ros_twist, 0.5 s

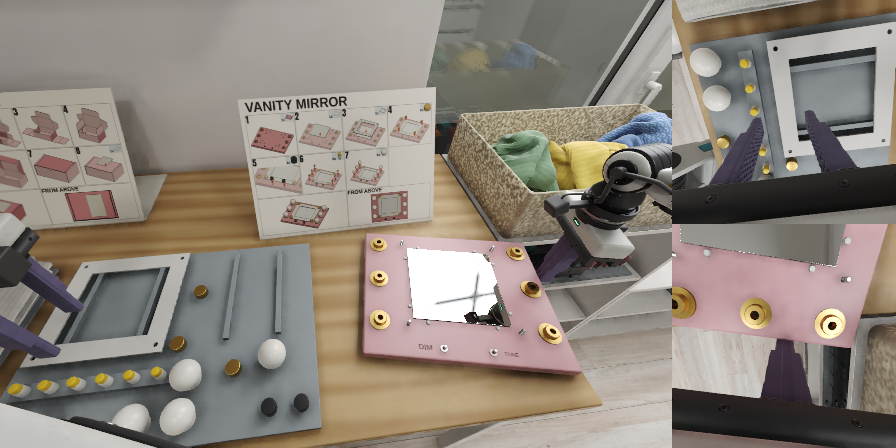R 563 -315 21, 0 -1 -100, 99 14 0, 0. L 227 446 114, -1 0 -100, 94 35 -1, 56. Base. Camera 148 17 513, 67 16 -73, 23 -97 0

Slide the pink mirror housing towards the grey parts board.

right_twist: {linear: {x: 0.000, y: -0.001, z: 0.013}, angular: {x: 0.00, y: 0.00, z: 0.00}}
right_gripper: {position: 0.003}
left_twist: {linear: {x: 0.000, y: 0.000, z: 0.000}, angular: {x: 0.00, y: 0.00, z: 0.00}}
left_gripper: {position: 0.056}
cmd_vel: {linear: {x: 0.000, y: 0.000}, angular: {z: 0.000}}
